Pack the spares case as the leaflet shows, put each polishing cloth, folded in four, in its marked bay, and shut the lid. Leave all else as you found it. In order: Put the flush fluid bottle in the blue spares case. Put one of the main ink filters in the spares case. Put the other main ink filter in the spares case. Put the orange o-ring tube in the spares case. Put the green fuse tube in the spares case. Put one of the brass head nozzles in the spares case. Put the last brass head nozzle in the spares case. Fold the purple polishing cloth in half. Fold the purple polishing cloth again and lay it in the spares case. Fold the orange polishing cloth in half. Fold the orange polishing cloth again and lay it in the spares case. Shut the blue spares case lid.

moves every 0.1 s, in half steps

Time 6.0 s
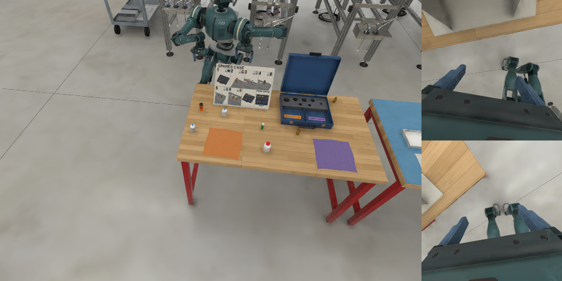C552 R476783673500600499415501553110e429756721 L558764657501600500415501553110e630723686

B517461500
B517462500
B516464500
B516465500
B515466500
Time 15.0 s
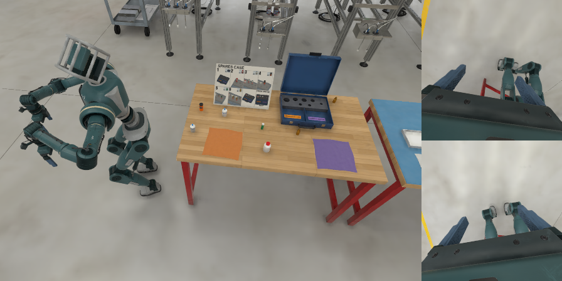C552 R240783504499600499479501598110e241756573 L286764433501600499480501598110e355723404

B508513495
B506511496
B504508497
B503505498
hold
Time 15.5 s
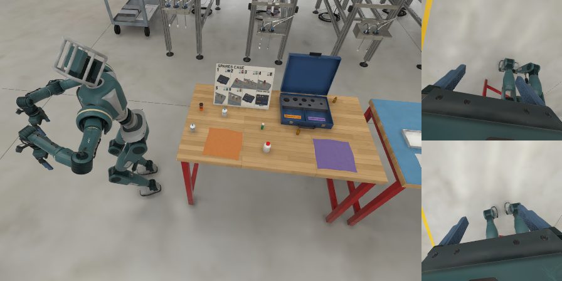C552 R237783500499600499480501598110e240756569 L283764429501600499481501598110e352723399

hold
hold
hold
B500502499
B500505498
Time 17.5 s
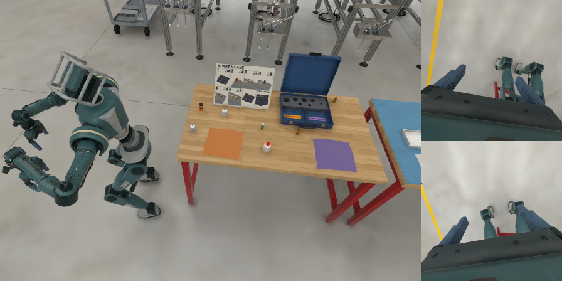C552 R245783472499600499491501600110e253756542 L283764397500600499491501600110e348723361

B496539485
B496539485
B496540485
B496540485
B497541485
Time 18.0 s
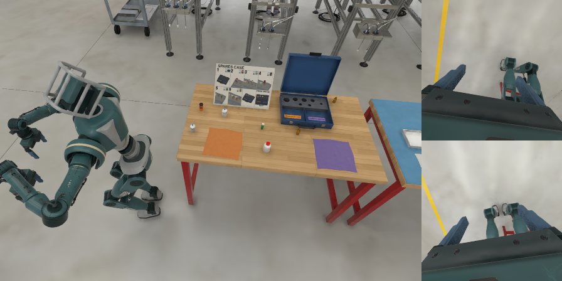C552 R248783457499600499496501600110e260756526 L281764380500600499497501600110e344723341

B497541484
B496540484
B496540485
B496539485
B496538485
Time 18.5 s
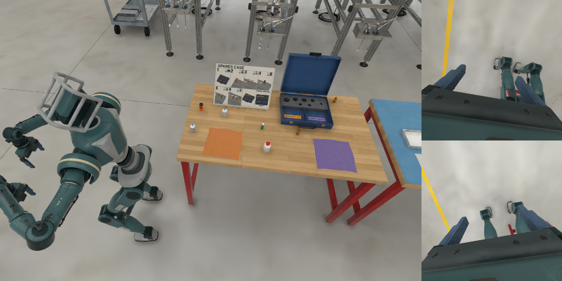C552 R250783441499600499502501600110e266756510 L279764363500600499503501600110e339723320

B496537486
B497536487
B497535487
B497533487
B497531488
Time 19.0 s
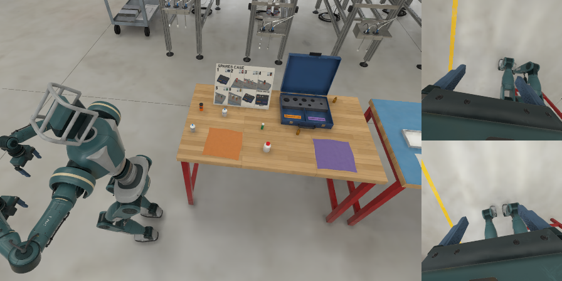C552 R251783428499600499507501600110e271756495 L276764348500600499508501600110e334723302

B497529489
B497527490
B498525491
B498523491
B498520492
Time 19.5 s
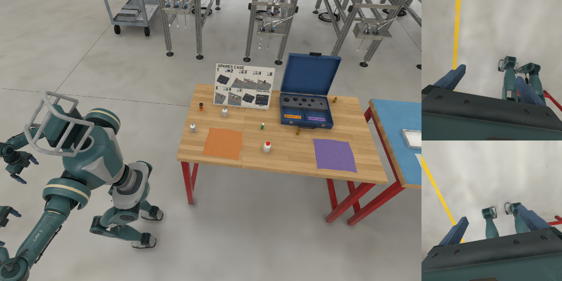C552 R251783418499600499511501599110e273756484 L273764337500600499511501599110e330723288

B498517493
B498515495
B499512496
B499509496
B499507497
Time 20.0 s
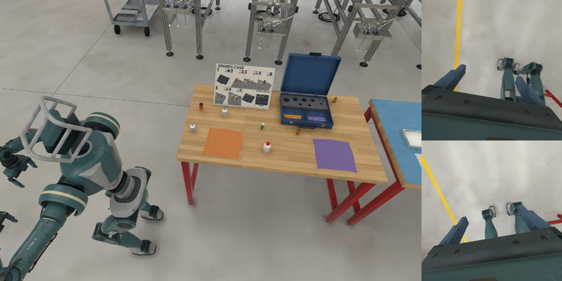C552 R251783413499600499513501599110e275756478 L272764332500600499513501599110e327723281

hold
B499502499
B493502497
B485504494
B475507491
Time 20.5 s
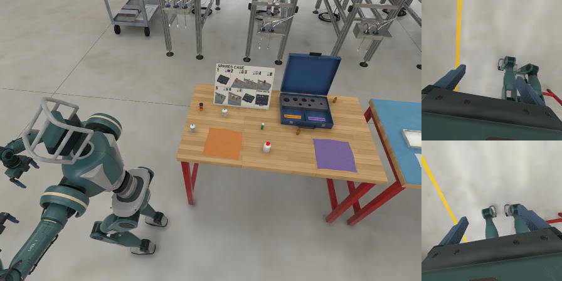C552 R253783413499600499514501599110e278756477 L273764331500600499514501599110e328723280

B467510487
B460512483
B453514481
B447516479
B442518477
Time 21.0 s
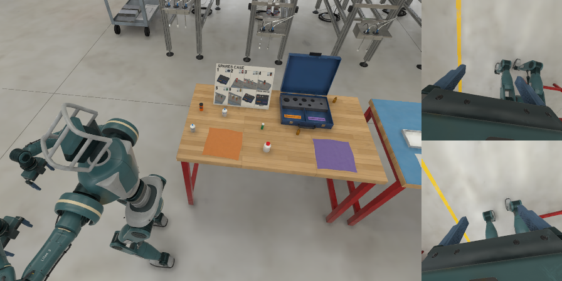C552 R278783409499600499521501598110e304756472 L292764326500600499521501598110e342723272

B438519475
B435520473
B433521472
B432521472
B432520473
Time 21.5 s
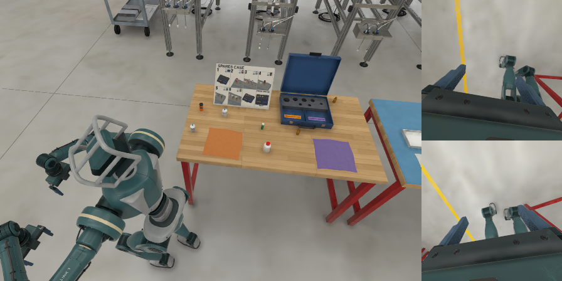C552 R309783402499600499529501596110e343756462 L315764318500600499530501596110e361723258

B434520474
B437520474
B440518475
B445516478
B451515480
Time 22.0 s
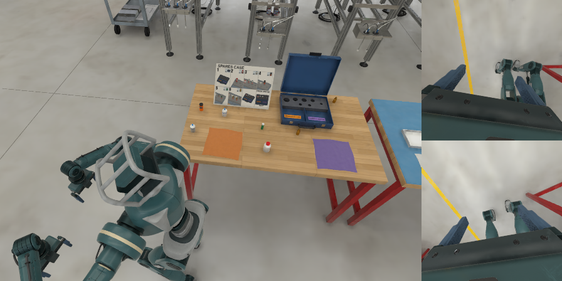C552 R342782391499600500539501592110e379756448 L340763307500600499539501592110e378723244

B457513483
B464511485
B472508489
B481506492
B489503496
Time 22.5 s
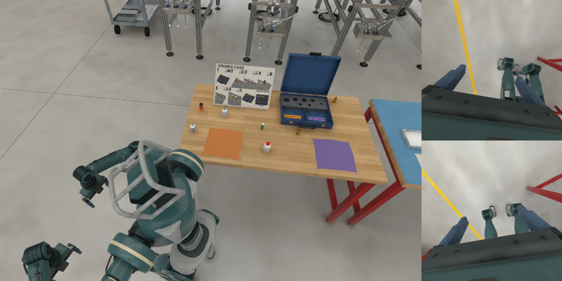C552 R356782385499600500543501590110e398756439 L350764301500600499543501590110e386723235

B495500498
B493496497
B484493494
B474490490
B464486487
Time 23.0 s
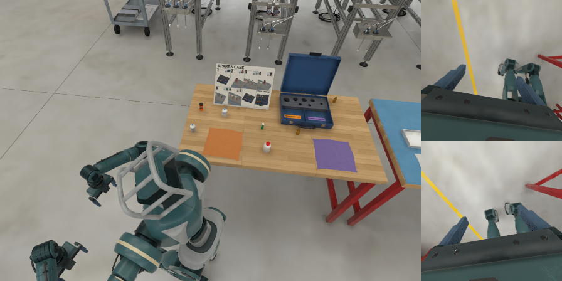C552 R365783386499600500545501589110e407756439 L358764303500600499545501589110e392723236

B457483484
B450480482
B445478480
B440476478
B437476477
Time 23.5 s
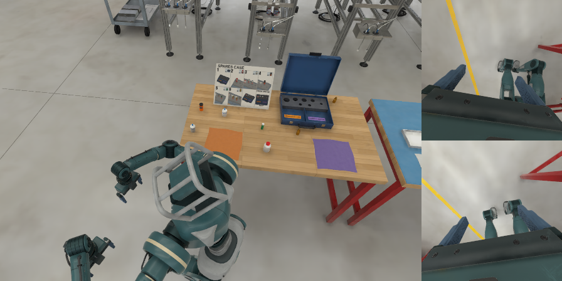C552 R395783390499600500550501586110e442756440 L382764307500600499551501586110e413723239

B436475476
B436475476
B436475476
B439476477
B443477478
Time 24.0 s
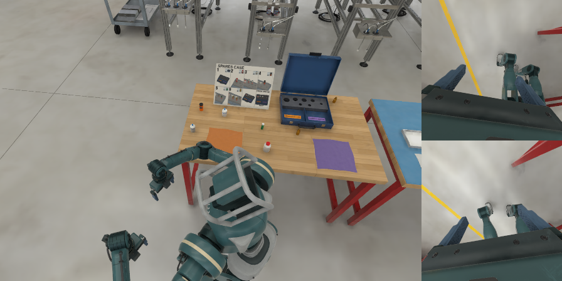C552 R435782392499600500558501581110e487756438 L415764311499600499558501581110e440723240

B448479481
B454482483
B461485486
B470488488
B479491492
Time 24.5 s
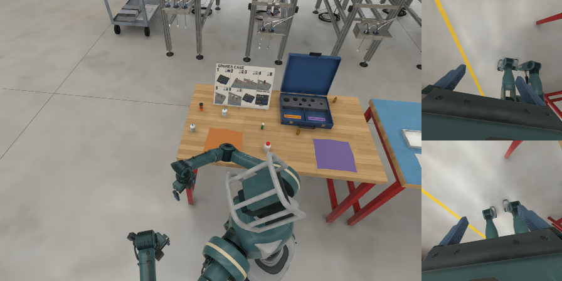C552 R464782391498600500563501578110e517756434 L439763311499600499563501577110e458723239

B488495495
hold
hold
hold
hold
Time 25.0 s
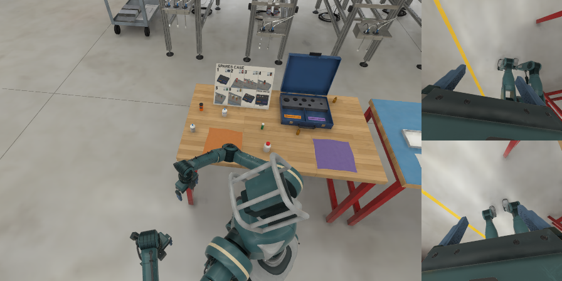C552 R466783392499600500563501577110e521756434 L440764311500600499564501577110e460723239

hold
R509500510502502501500e511490517
R522498523502506501497e524480534
R533496537503508503500e538470549
R543496547503510503500e551464559
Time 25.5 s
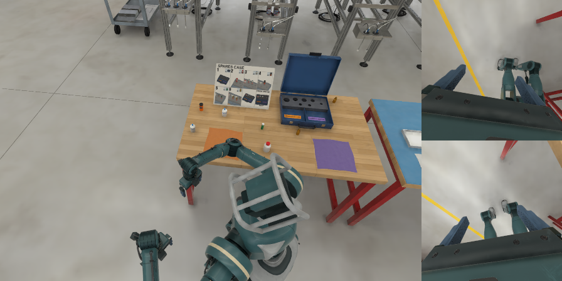C552 R472782397497600502567500575107e525752440 L441764311500600499564501577110e460724239

R555496560505512504497e568452567
R565496568505514504495e580442567
R569494569505516504500e590438564
R567492568505516504497e596438553
R566492570505516504500e593458542
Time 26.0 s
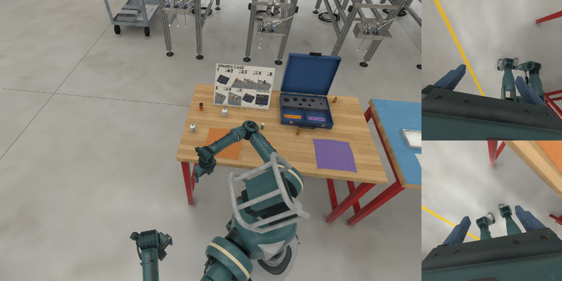C552 R489781415493599508576500565099e547737456 L441764311499600499564501577110e460723239

R568494571505516504497e592486533
R570494572505516504500e596500528
R571496570507516505500e598502522
R572496566507516505500
R575498563508516503495
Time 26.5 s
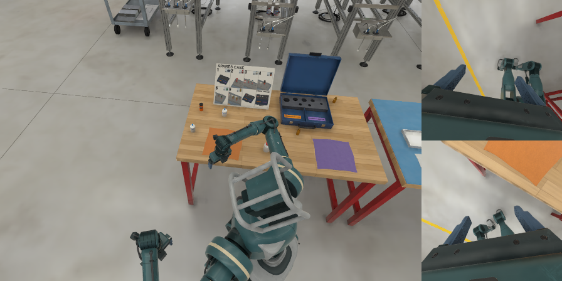C552 R508779434490599514585501553092e574736464 L441764311499600499564501577110e460723239

R578502562508516503500
R578502562507516505496
R579504560508516503500
R582504557508518503497
R582504555508518501500
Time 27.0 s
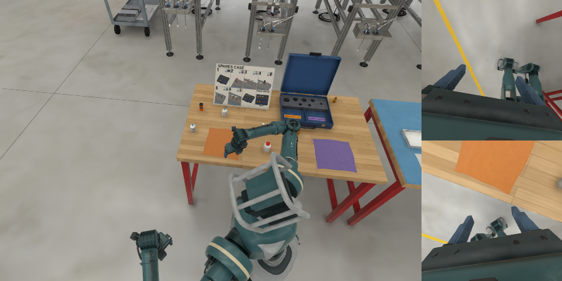C552 R529780450489597522592501539084e602738461 L441764311500600499564501577110e460724239

R586504552508518501496
R586506550508518501500
R587506548510518501497
R588508546510516501500
R591512543508516501496e586508431
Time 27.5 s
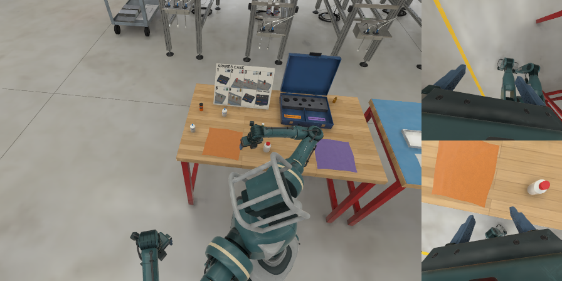C552 R552782464492595531597500524073e629738447 L441764311500600499564501577110e460724239

R592512541508518501500e579510426
R590510540509518503497e571506421
R590510538509518503500e564500417
R590514538508516501497e556500420
R584514538508516501500e542500430
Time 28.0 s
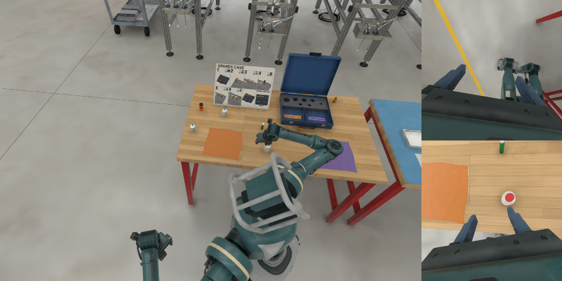C552 R577785475496592539600501509067e647740426 L441764311500600499564501577110e460724239

R574518537508516501500e532500441
R554530534506510500500
R533540533503504499500
R515542529
R507538522500500500503
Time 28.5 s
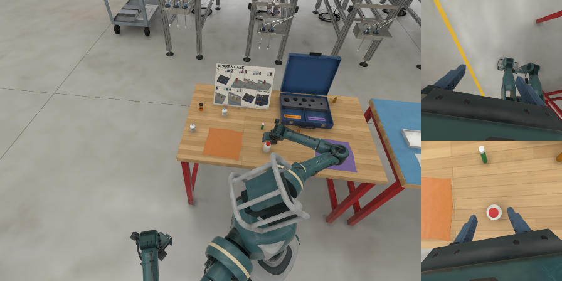C552 R587794483498590543600501502067e652739418 L441764311500600499564501577110e460724239

R503530516
R502520511
R501510504500500500496
hold
R500500500
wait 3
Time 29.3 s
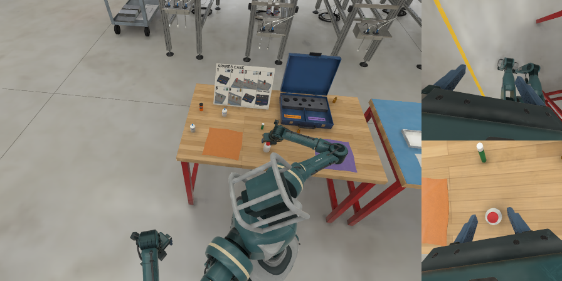C552 R588798485498590543600501502066e651739419 L441764311500600499564501577110e460724239

R500510500
R500522500
R499532497502502501500
R501536498e499506504
R501536498
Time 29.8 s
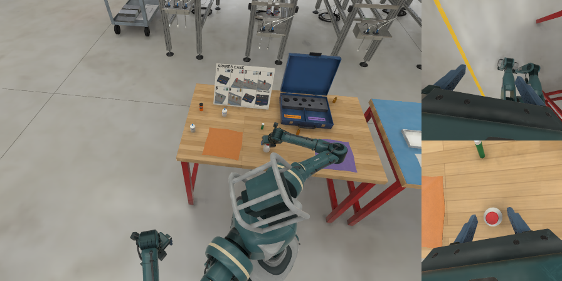C552 R588804485498590543600501501066e651739420 L441764311500600499564501577110e460724239

R498532499
R498526499
R500518500
hold
hold
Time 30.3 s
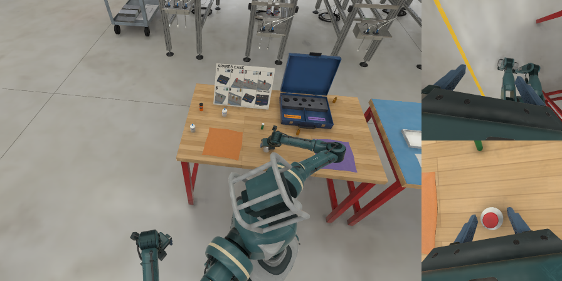C552 R588810485498590543600501501066e650739421 L441764311499600499564501577110e460724239

R500500500
hold
R500500500500500500494
hold
R500500500500500500494
hold
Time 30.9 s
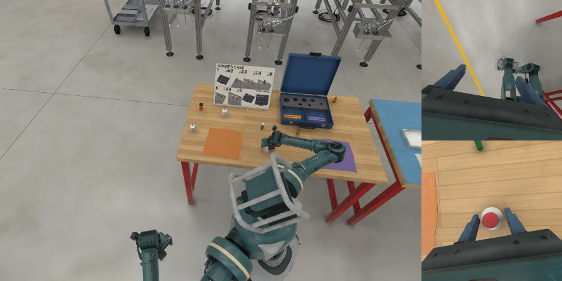C552 R588810485498590544600501502055e650739421 L441764311500600499564501577110e460724239

R500500500500500500494
hold
R500500500500500500494
hold
R500500500500500500494
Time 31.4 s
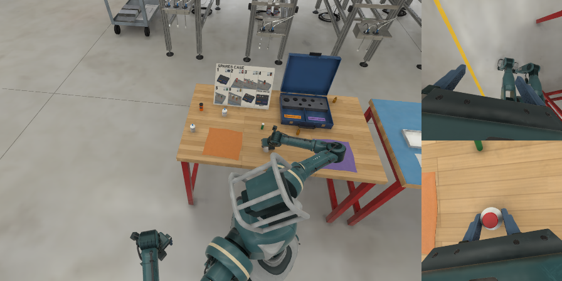C552 R588810485498590544600501502043e650739421 L441764311500600499564501577110e460724239

hold
R500500500500500500494
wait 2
R500490500
R500476500
R498462499
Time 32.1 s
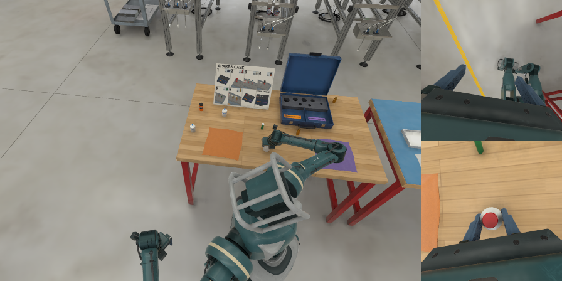C552 R588807485498590543600501502042e650739421 L441764311500600499564501577110e460724239

R498450499
R500442500e505506491
R502438501e505510493
R502442501
R500446500
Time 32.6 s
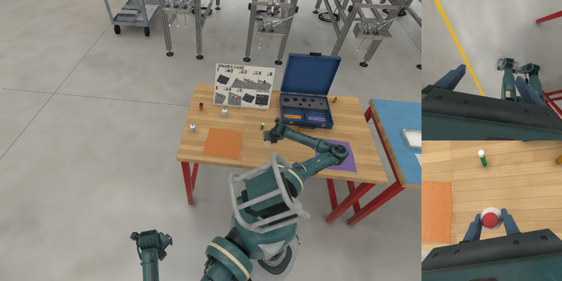C552 R588791485498590543600501502042e651740418 L441764311499600499564501577110e460724239

R499454502
R499462502
R499478502
hold
hold
R500500500
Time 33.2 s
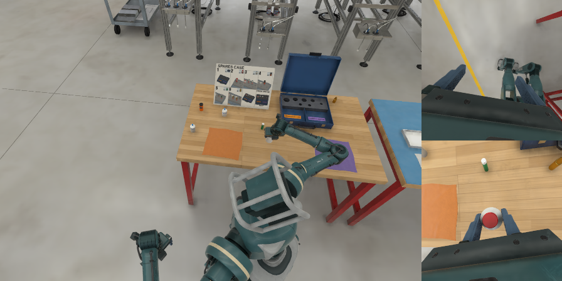C552 R588785485498590544600501502042e651739419 L441764311500600499564501577110e460724239

hold
B501498502
B501494505
B500489508
B500485511
B500481514
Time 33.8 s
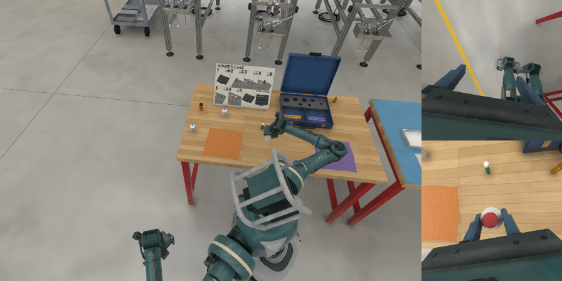C552 R587785489497590544600501504042e652739424 L444764312500600499562501578110e465724240

B500477517
B500473519
B500470522
B501467524
B501465525
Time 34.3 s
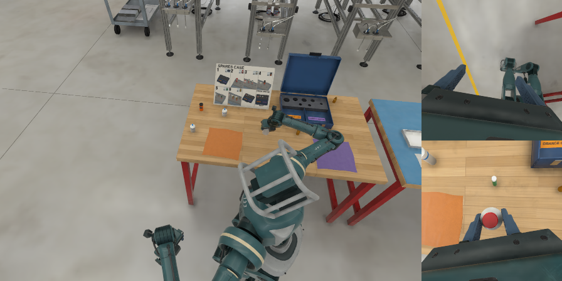C552 R584785503494590543599501511042e654739443 L454764316500600499556501583110e481724245

B501463526
B501462528
B501462528
B501462528
B500462528
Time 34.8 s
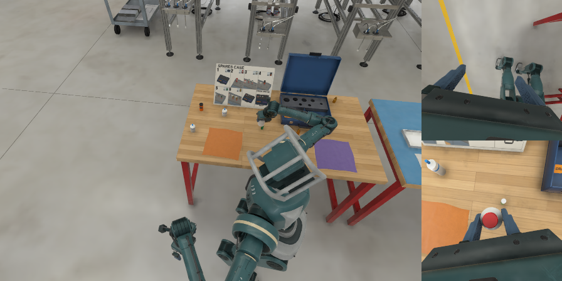C552 R578785521490590542598501521042e654739469 L469764322500600499547501588110e502724255

B500463527
B501465526
B501467524
B501470523
B500472520
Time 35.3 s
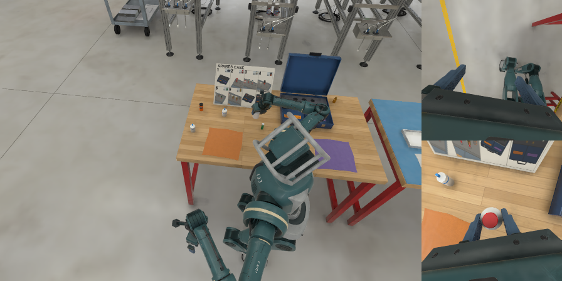C552 R572785538486590541595501530042e652739493 L481764329500600499539501592110e521724265

B500475518
B500479515
B500484512
B500488509
B500492506
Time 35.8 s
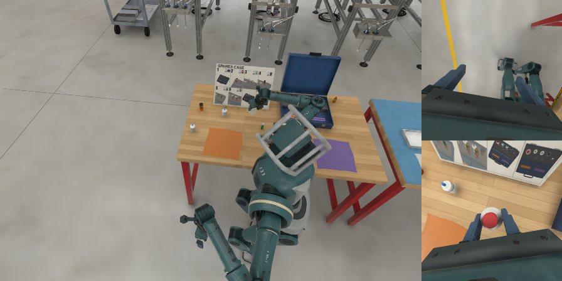C552 R567785546484590540594501535042e649739506 L488764333500600499534501594110e531724271

hold
hold
hold
R514498503500504500500
R531500507500508500500
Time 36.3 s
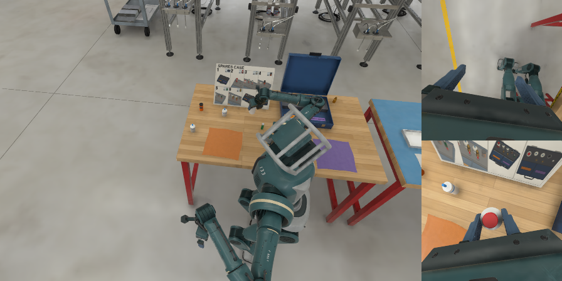C552 R568785547484590540594501535042e650739506 L488764333500600499533501594110e532724272

R549500511500510500500
R561498513500514500500
R577498517500518500500e539504450
R591498520500522500500e540508442
R597498520500522500500e539506439
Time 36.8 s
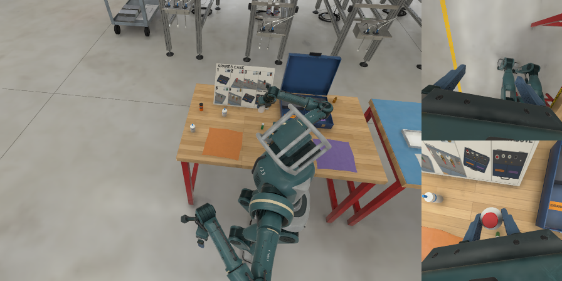C552 R586784552489590542598502521042e659740494 L488764334500600499533501594110e532724272

R597498520501522498500e533502442
R596498522501522498500e528502446
R595498525500524500500e521502454
R592500533500524500500e514502467
R589502542501524498500e506500483
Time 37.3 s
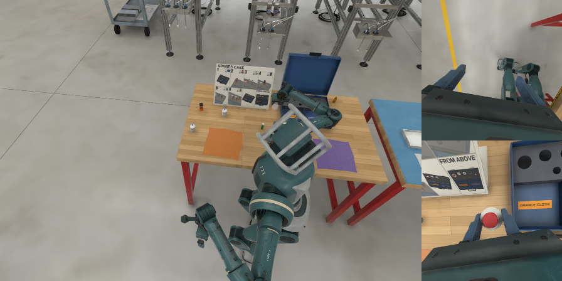C552 R612784558499590543600502500042e666741481 L488764333500600499533501594110e532723272

R582502555501522498500e500500500
R575502565500518500500
R564502571500516500500
R555500577503516499500
R550502581503516499500
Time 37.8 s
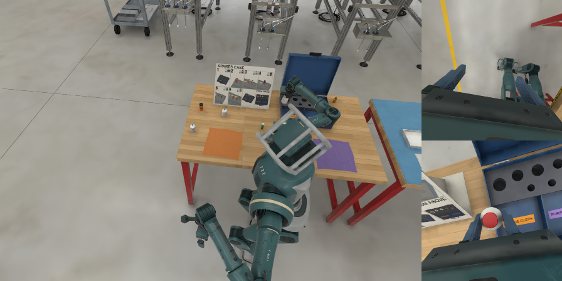C552 R631785576506590543599501483042e664740486 L488764334500600499533501594110e532724272

R549502583500514500500
R546506580500514500500e469506553
R539512569503514499500
R526530547
R513544528
